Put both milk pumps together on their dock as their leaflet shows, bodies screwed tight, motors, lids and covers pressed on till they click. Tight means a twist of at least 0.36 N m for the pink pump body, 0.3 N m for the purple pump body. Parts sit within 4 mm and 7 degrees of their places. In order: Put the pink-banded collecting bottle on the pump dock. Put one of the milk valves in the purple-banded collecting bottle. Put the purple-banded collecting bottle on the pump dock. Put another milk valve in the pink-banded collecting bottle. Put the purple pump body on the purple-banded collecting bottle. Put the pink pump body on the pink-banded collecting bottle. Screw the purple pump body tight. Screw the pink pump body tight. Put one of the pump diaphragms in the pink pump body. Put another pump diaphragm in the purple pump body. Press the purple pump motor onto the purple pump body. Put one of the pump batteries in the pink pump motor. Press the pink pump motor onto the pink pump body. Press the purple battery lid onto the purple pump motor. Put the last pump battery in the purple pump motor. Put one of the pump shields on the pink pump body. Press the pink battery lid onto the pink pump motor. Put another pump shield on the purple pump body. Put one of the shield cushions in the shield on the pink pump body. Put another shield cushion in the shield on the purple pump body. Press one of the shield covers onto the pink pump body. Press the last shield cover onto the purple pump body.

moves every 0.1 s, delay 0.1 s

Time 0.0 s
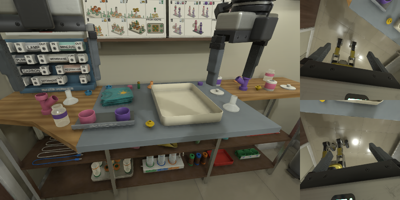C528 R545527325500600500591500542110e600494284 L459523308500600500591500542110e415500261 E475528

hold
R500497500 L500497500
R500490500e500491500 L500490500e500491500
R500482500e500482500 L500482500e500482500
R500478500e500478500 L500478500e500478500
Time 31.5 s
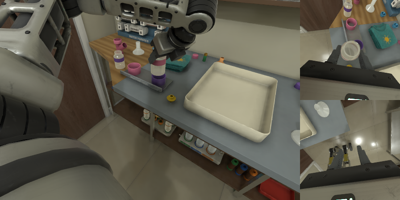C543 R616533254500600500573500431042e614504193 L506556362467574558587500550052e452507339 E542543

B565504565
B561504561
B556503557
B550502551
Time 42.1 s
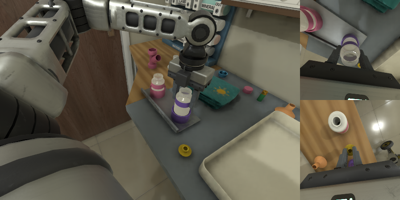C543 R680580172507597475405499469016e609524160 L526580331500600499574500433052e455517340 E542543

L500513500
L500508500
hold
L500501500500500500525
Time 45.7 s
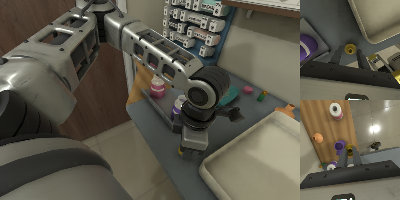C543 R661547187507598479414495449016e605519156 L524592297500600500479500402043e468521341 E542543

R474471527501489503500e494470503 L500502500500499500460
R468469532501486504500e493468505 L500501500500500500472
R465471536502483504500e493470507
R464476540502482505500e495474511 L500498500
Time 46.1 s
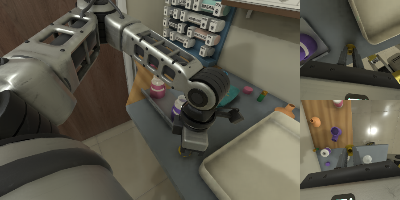C543 R648534201506598482427492432016e602505158 L524593297500600500479500402017e469521341 E542543

R463481542502481505500 L500492500
R463485544503479505500 L499484500
R462490545504478505500 L496474499
R462494546503477505500 L490466499500499500500
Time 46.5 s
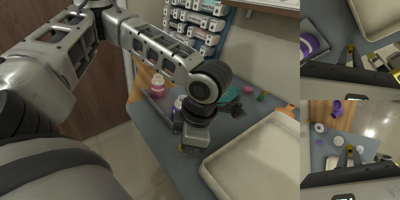C543 R631527220505599487452491413016e602497164 L523585297500600500479500402017e467518340 E542543

R462498547503476504500 L481461498500498500500
R461501547504476504500 L473458496500498500500
R461504546504476504500 L468458496500497501500e466480494
R461506546504475504500 L465458498500496501500
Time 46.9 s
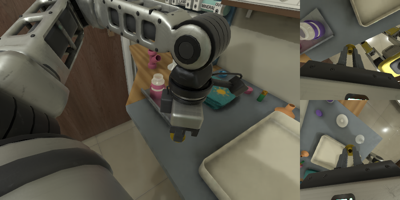C543 R614527240503600492487493401016e603491175 L512567295501600500483500401017e454510339 E542543

R461509547505474503500e499489529 L465457502499496501500
R461511547505474503500e498490531 L466457507499496501500
R461512546505474503500e499493534 L467458512500495501500
R461513545505474502500e499496536 L470460519500494501500
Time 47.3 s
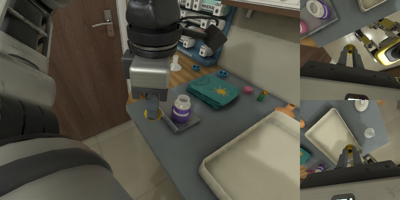C543 R597531259501600499526498403016e602487189 L497548298501600500490500401017e435507334 E542543

R460515545505474502500e498498538 L474463527500493501500
R460516545505474502500e497500540 L479468536500492501500
R460516544505474501500e495502540 L486475544500491501500
R460517544506474500500e493504541 L493483550500490500500e489503495
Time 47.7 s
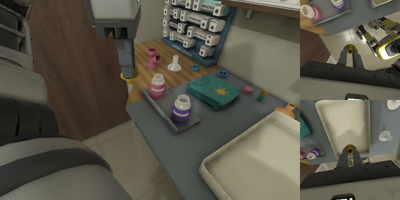C543 R580538278499600504560504420016e600486206 L488534313500600499501499400017e425511330 E542543

R459517544506473500500e491506542 L500492553500490500500e494498496
R459518543506473500500e489508542 L506500555501489500500e502497500
R459518542506473500500e486510542 L511507555501489501500e509498504
R458518542506473499500e484512541 L515514553501489501500
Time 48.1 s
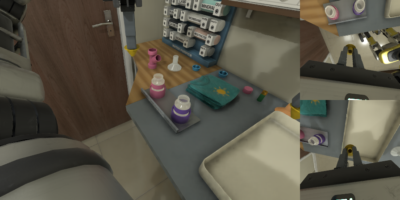C543 R563546296497599511587508451016e594488225 L490533336500600498517498401017e425510330 E542543

R457518541507473498500e481513541 L518520551501489500500
R457519541507473498500e478515539 L520525548501488500500
R457519540507473498500e475517538 L522530543502487500500
R457518539506473498500e473519537 L522535536502485500500
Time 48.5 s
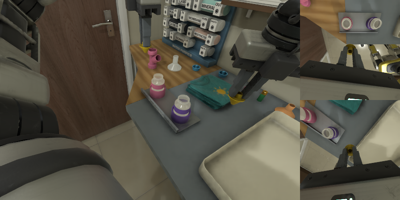C543 R544554313496598518599506490016e584494242 L498543356500600499534499406017e433510334 E542543

R456517539507474497500e470519535 L521541526501484500500
R459516535507476497500e470519530 L518542516501484500500
R467514528506480498500e474517523 L513536506501486500500
R477509520504486499500 L508526499500490500500
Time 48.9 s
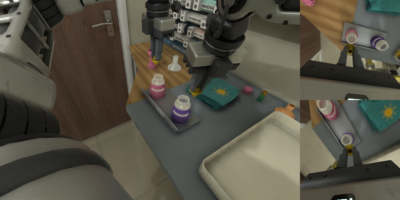C543 R528561328493597523597501525016e571502255 L506560363500600500555500416017e439513337 E542543

R489504510 L504513498500495500500
hold
hold
R499500500
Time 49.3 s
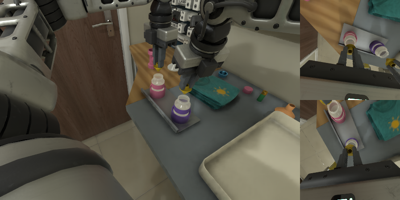C543 R525562330492597525595500531016e569504257 L507563363500600500559500419017e440514337 E542543

R499501501
R500502501 L500502500
R502505501 L500505500
R502508502 L501507500
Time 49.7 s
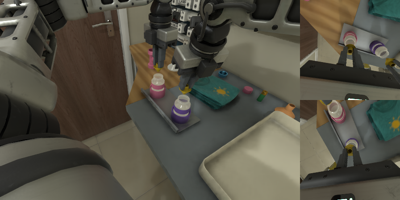C543 R525563331492597525595500531016e569504257 L507564363500600500559500419017e440514337 E542543

R501510502 L501509500
R501513501 L501512500501500500500
R500515500 L500515500
R500514500 L500515500
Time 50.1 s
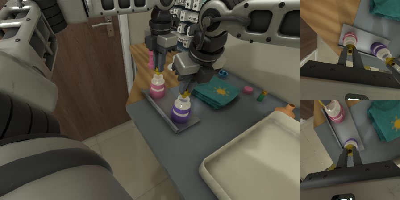C543 R526568331492597525595500531016e570507258 L507569363500600500559501419017e439516338 E542543

R500512500 L500512500
R500509500 L500508500
R500505500 L500505500
hold
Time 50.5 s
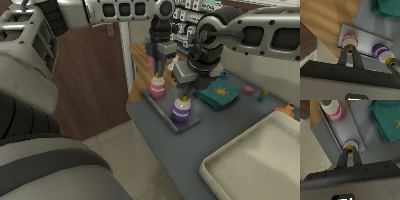C543 R526572331492597525595500531016e570509258 L507573363500600500559500419017e439518338 E542543

R500500500501500500526 L499500500500500500525
hold
hold
hold
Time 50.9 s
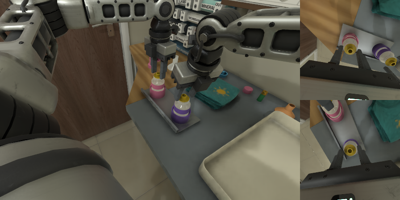C543 R526573331492596526595500531042e570509258 L507573363500600500559500419042e439518338 E542543

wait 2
R501491499499500500500 L501492501
R503480498499501501500 L501483502500499499500
R512471497498505501500 L498476508502497499500
R522466496498510502526 L494475517504493499526
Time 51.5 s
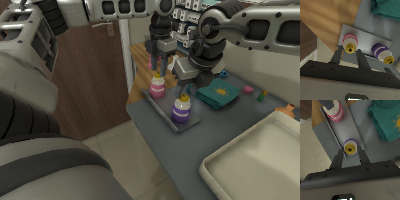C543 R527567330492597525596501529042e571505257 L507568364501600501560500420042e439516338 E542543

R533466495497517504500 L493480530508488498500
R541468492496523505500 L492486542511484497500e498495498
R546470489495525505500 L493492550513481495500e502496500
R547472485495526505500 L496497553514480494500e505498501
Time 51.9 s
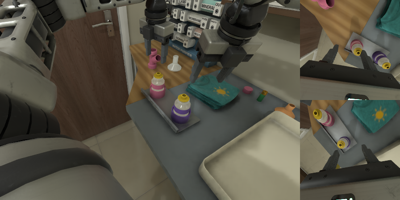C543 R542552328493597522600507501068e579499249 L504560379503599514575507434068e439514337 E542543

R546474479495527504500 L499502554515479492500
R545475474496527504500e520483472 L500503554515479491500
R543476470496526504500e520483469 L499504553514480490500
R541478467496526504500e519486468 L498505550514481490500
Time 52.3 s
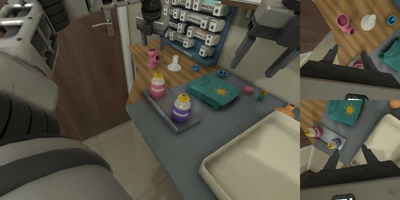C543 R563540318494598519591513460068e588492237 L503560403507593536592508463068e443515338 E542543

R539481463496525503500 L497505542512485491500
R538483460496524503500 L497504531509489492500
R536485457496524503500 L498502516505494495500
R534487455496523503500e514493460
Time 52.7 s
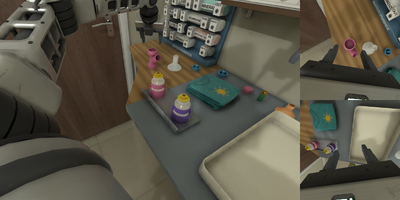C543 R580532301495599515568515428068e597488220 L501562419509585551599500483068e446518339 E542543

R533489454496522502500e512494458 L500500500501500500500
R532490453496522502500e511497458
R531493452496521502500e510501457
R530495451497520501500e508504457
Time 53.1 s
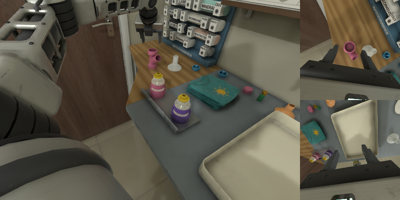C543 R594527280496599512539512409068e602487201 L501562419509585552599499484068e445518339 E542543

R529497450497520501500e506507457
R529499450497519501500e505510458
R529501450497519501500e504513460
R529502450497518501500e502516461
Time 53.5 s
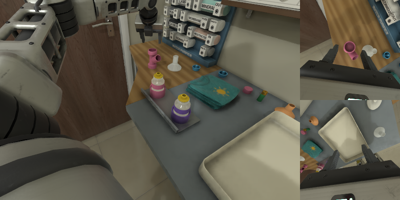C543 R607526258497600509510509401068e604492181 L501562419509585552599499484068e445518339 E542543

R529504450497518501500e501518463
R530506451497518500500e500520466
R531509452497517500500e499522469
R531511453498517500500e499524472
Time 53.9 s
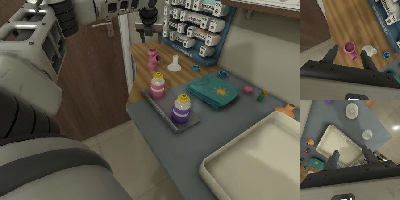C543 R620528236498600506481506402068e604501166 L501562419509585552599499484068e445518339 E542543

R533513454498517500500e498524475
R534515455497516500500
R535518458497515500500
R537521461498516500500
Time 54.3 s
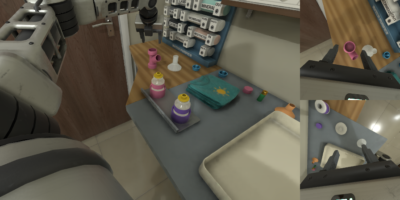C543 R635534216498600504457503410068e604512156 L501562419509585552599499484068e445518339 E542543

R539524464498515499500
R541526467498514499500
R543528472498514499500
R544530478498513499500
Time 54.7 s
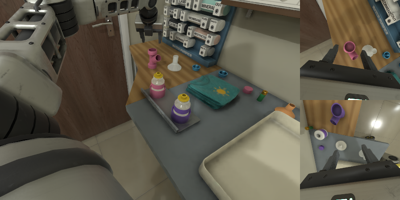C543 R652545200498600502438501422068e604518154 L501562419509585552599499484068e445518339 E542543

R544531484498512499500
R544530488498511498500
R537526493498508498500
R528520497499506499500
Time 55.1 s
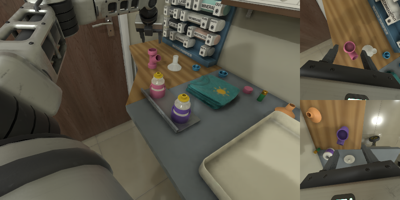C543 R670559193499600500425499434068e608516162 L501562419509585552599500484068e445518339 E542543

R516510499
hold
L500500500
R501500501500500499500
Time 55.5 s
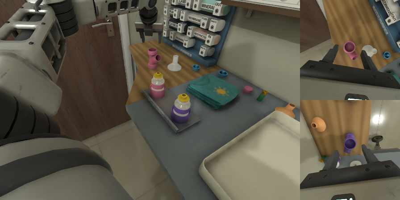C543 R675563193499600500422499437068e609516165 L501562419509585552599499484068e445518339 E542543

R501502501 L501501501
R500507500 L501506504
R500513499500500499500 L502513508
R500519499e500511494 L503518509
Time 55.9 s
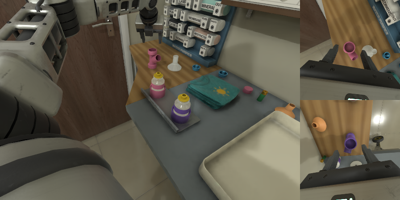C543 R675565193500600500422500437068e609517164 L502564420509585552599499484068e447519340 E542543

R500522499e499514494 L503520509
R500520499 L501519506
R500516500 L500516503
R500510500 L500511501
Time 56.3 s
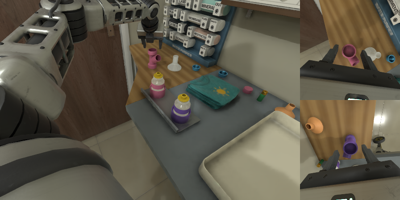C543 R675574192500600500422500438068e609521163 L502572424509585552599500484068e450522341 E542543

R500507500501500500460 L500507500501500501460
R500504500501500500460 L500504500500500501460
R500501500500500500460 L500502500500500500460
R500500500500500500490 L500500500500500500490
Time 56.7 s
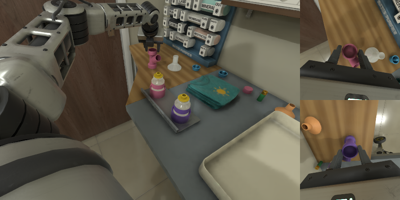C543 R675576192500600500422501438045e609522163 L502575424508585552599500484045e450523341 E542543

R500500500500500500490 L500500500500500500490
R500500500500500500490 L500500500500500500490
hold
R500494500 L500494499
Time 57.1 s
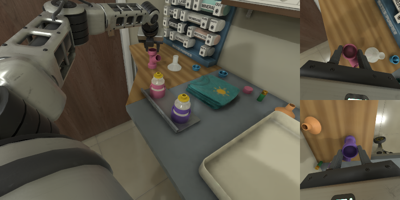C543 R675576192500600500422500438045e609522163 L502575424508585553599500484045e450523341 E542543

R499486500 L500487496
R495476501500498500500 L502478490
R490469502500496500500 L505473482499502500500e489487496
R479465504500492500500 L512475471499504500500e487484495
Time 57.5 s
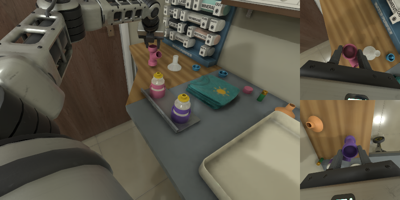C543 R673567193501600500424501435045e608520161 L503566419509585552598500482045e447519340 E542543

R468464507500487500500 L519480462499506500500
R462464511499483500500 L525484455498507501500
R460464515499480501500 L530487452498508501500
R461464520500478501500 L534488452498509501500
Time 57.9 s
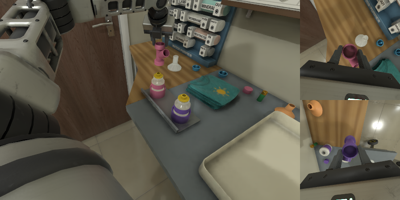C543 R658551197502600500442501419045e605521154 L514559400514586550596501472045e443515338 E542543

R464464524500476501500 L535489453498510501500e508490499
R468464530500474501500e501476510 L536490453498511501500e513488499
R473464535500472501500e500467515 L537491454498511501500e517489500
R478465540500471500500e502465523 L539490455498511500500e521490500
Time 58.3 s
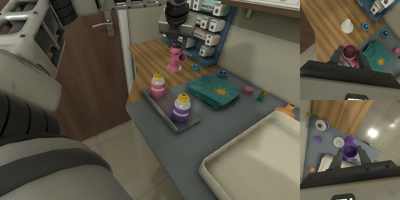C543 R644534210501600500478500403045e605511158 L530554379520587545590501457045e449510338 E542543

R482469544499471501500e503467530 L539491455498511500500e524490499
R484472547500470501500 L540492456499511500500e526491499
R485474549500469500500 L541492457499512500500e529490497
R482478549500469500500 L541492457499512500500e531491496
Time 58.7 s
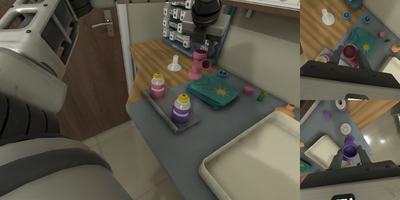C543 R636521230501600499524499403045e606498173 L548550360527588539582501442045e461506338 E542543

R477482547500470500500e496477535 L541492457499512499500e532492495
R470486542501472500500e493479528 L541494458500513499500e533493493
R465488536501474500500e493484522 L541494458500513499500e534494491
R468492526500479500500e495490516 L542494457500514499500e535495489
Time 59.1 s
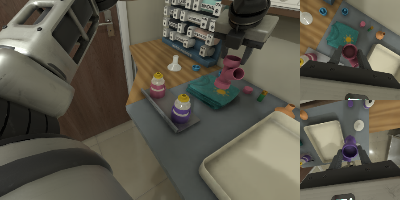C543 R623515249501600500563499422045e603489186 L566547341534588533569500428045e476502334 E542543

R474496517500486500500e496494510 L542494456500514499500e535496487
R485498508500493501500 L541495455501514498500e533498486
R495499502 L540494455501515498500e533498484
L538494455501515498500e532499482
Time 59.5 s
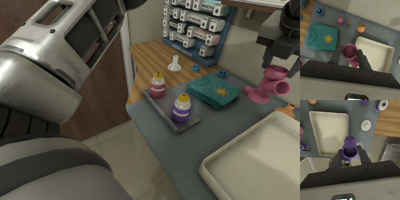C543 R616514254501600500573499432045e602487189 L584545321543587525552500414045e492501328 E542543

L535495457501514497500e530499481
L529497464501512497500
L521497473501509498500
L510499485
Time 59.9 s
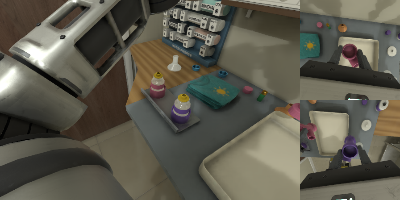C543 R616514254500600500573499431045e602487189 L597543305549585518535500406045e503501320 E542543

L503499495
hold
hold
B499500501
B492500506
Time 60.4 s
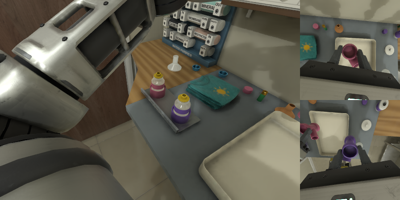C543 R616514254500600500573499431045e602487189 L598543304549585518535500406045e503501320 E542543

B478500515
B463499525
R497498499501499499500 L497498499 B452498534
B445498539
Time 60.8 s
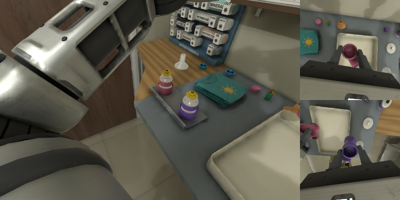C543 R616514254500600499573499431045e601487189 L598543304549585518535500406045e500501318 E542543

B443498541
B446498539
B453499534
B463499527
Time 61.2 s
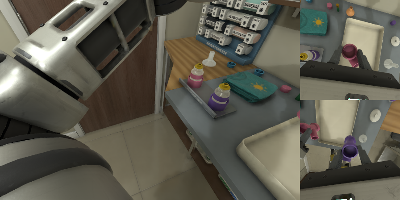C543 R616513254501600500573499432045e601487189 L598543304550585518535500406045e501501319 E542543

B477499517
R502501500 L502501500 B493500508
B507500509
B519500522
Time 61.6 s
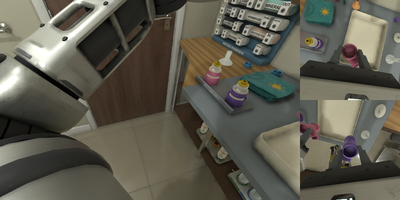C543 R616513254501600501573500432045e603487190 L598543304550585518535500406045e504501321 E542543

R500500502 L500501502 B529501538
R500500503 B537502551
R500500503 B544503560
L500500501 B549503567
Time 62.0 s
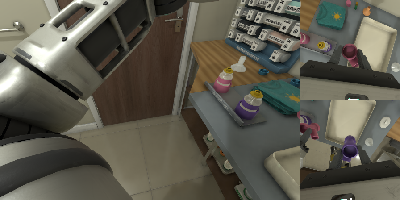C543 R616513254501600500573500432045e605487194 L598543304549585518535500406045e503501322 E542543

L499500501 B551503570
L499500501 B550503569
B547503565
B542503557
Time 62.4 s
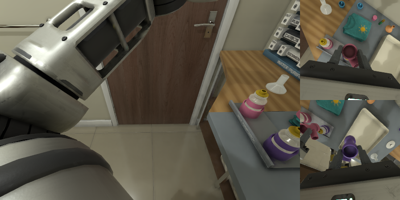C543 R616514254501600500573499432045e604487194 L597543304549585518535500406045e502501322 E542543

B534502546
B524501533
L500499498501500500500 B513500519
R499499497
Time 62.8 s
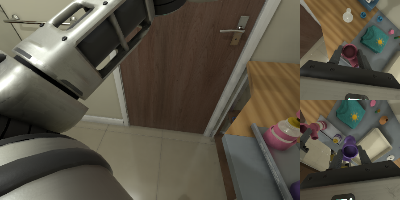C543 R616514254501600500573499432045e602487190 L597543304549585518535500406045e503501320 E542543

L500499497
L500499498
hold
hold
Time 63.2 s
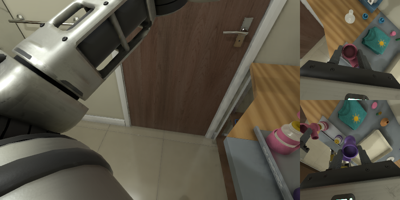C543 R616513254501600500573500432045e602487189 L598543304549585519535500406045e504501320 E542543

E494500
E474500
E444500
E410500
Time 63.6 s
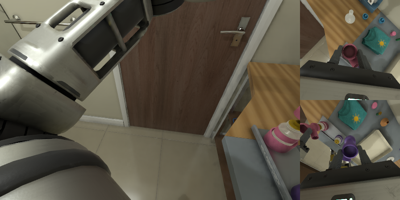C543 R614513261501600500577500436045e604487195 L593543310548585521540500408045e498501320 E539543

E382500
E364500
E358500
E365500
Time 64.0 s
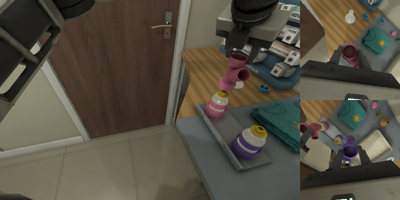C543 R584513313501600501598500482045e607487251 L541543345532585542580500440045e453501308 E509543

E385500
E416500
E451500
hold
